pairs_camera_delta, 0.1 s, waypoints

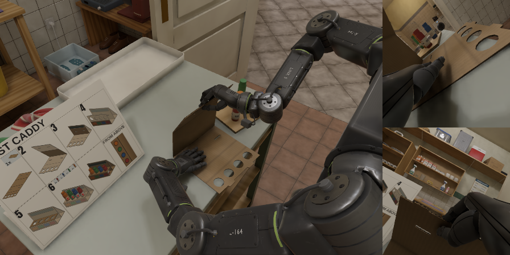R 37 -68 922, -70 35 62, -54 -83 -15, 0, tips 14 33 103, 18 42 106, 5 42 103, -11 40 102, -23 41 92. L -4 163 1042, 15 57 81, -57 72 -40, 23, tips 46 -87 62, 23 -117 85, 4 -129 85, -17 -127 75, -34 -103 72. Base. Camera 838, 1 -69 -72

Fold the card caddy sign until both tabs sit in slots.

R: position x=+2 y=+7 z=+7 rotation rx=+0.5 ry=-0.2 rz=+0.5 thumb thumb_x=+4 thumb_y=+32 thumb_z=-19 index index_x=-3 index_y=-21 index_z=-11 middle middle_x=-1 middle_y=-6 middle_z=-3 ring ring_x=+1 ring_y=-5 ring_z=-3 little little_x=+1 little_y=-2 little_z=-1 | L: position x=+0 y=+2 z=+2 rotation rx=-0.6 ry=-0.2 rz=+0.5 grip=-1 index index_x=+1 index_y=+5 index_z=+4 middle middle_x=-1 middle_y=-3 middle_z=-4 ring ring_x=+0 ring_y=+0 ring_z=-1 little little_x=+1 little_y=+0 little_z=-1 | base forward=+0 left=+0 turn_left=+0.0
